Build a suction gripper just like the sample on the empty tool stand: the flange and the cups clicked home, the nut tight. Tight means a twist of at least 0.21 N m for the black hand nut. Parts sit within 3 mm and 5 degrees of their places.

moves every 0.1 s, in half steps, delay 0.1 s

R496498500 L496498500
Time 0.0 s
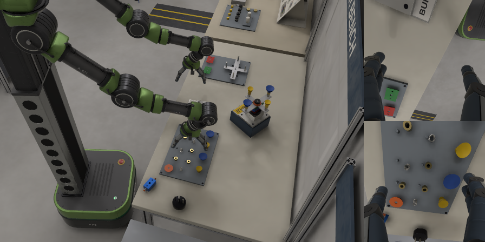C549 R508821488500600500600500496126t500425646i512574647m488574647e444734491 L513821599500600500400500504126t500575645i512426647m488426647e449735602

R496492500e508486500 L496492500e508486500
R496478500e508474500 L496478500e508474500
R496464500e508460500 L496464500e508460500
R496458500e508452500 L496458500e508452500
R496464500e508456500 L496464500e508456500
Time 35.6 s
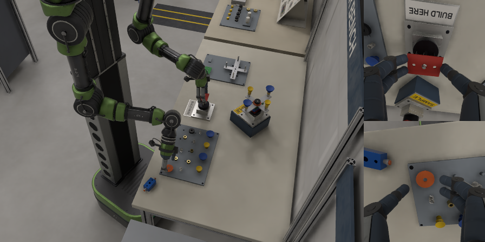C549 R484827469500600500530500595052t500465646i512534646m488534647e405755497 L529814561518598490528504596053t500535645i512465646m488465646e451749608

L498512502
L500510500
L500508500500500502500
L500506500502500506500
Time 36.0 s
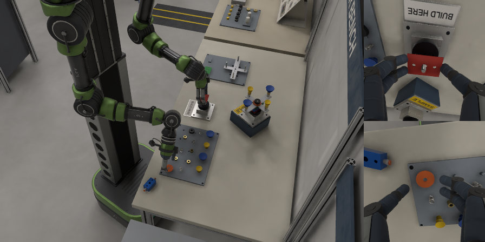C549 R484827469500600500530500595052t500465646i512534646m488534647e405755497 L529816561518598490528504596053t500535645i512465646m488465646e451749608

L502506500504500510500
L502508498506500514500
L502514498506500518500
L502520500506500518500
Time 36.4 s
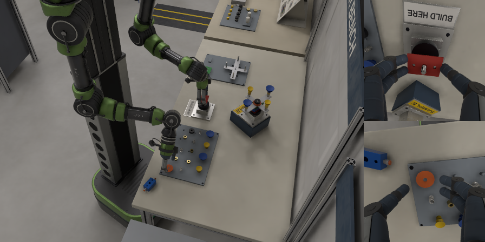C549 R484827469500600500530500595052t500465646i512534646m488534647e405755497 L529817560512599492528504596053t500535645i512465646m488465646e453750605

L502528500
L500534500
L498530500
L498522500
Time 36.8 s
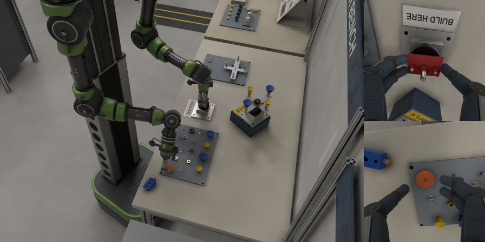C549 R484827469500600500530500595052t500465646i512534646m488534647e405755497 L529822560505600494528504596053t500535645i512465646m488465646e456751601

L498514500500500500500
L498510502t500494500i500505500m500505500
Lt500498500i500502500m500502500
Lt500501500i500499500m500499500
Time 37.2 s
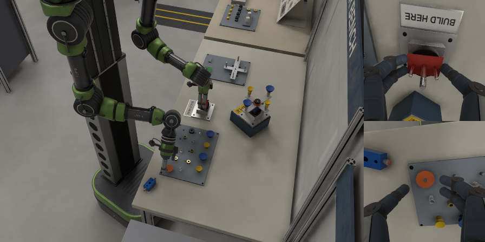C549 R484827469500600500530500595052t500465646i512534646m488534647e405755497 L529825560505600494528504596054t500536645i512465646m488464646e456752601

Lt500502500i500498500m500498500
L498500500t500503500i500497500m500497500
Lt500504500i500496500m500496500
Lt500507500i500494500m500494500
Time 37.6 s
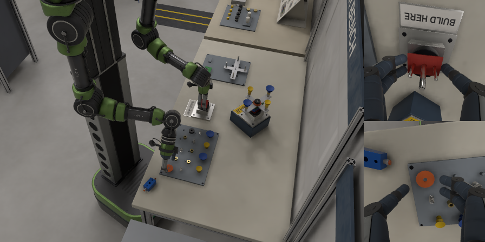C549 R484827469500600500530500595052t500465646i512534646m488534647e405755497 L529825560505600494528504596059t500538645i512462646m488462646e456752601

hold
Li500496500m500496500
hold
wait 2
R486482496500510500500 L500474502
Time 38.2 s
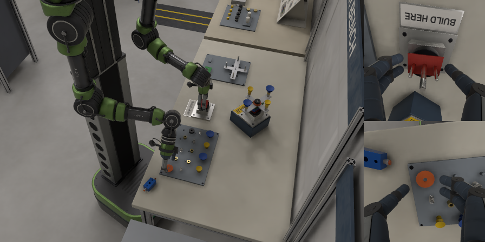C549 R484827469500600500530500595052t500465646i512534646m488534647e405755497 L529825560505600494528504596071t500544645i512456646m488456646e456752601

R470464487500520500500 L498446500t500495500i500504500m500504500
R445452474500534500500 L498410500500502500500i500505500m500505500
R423454466500542500500 L492392494500508500500t500495500i500505500m500505500
R407460459500546500500 L481396469502522500500t500496500i500505500m500505500
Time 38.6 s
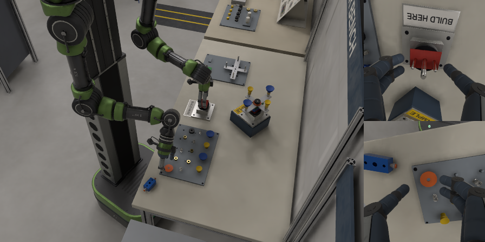C549 R479822467500600500541500591052t500465646i512534646m488534647e401755498 L529816560505600494528504596064t500541645i512460646m488460646e455751602

R399466455500548500500 L464416443502536502500t500497500i500502500m500502500
R397470453500550502500 L450446417502546502500i500503500m500503500
R397474451500550502500 L443470402502550502500t500497500
R397476451498550502500 L441488394502552502500t500500501i500500501m500500501
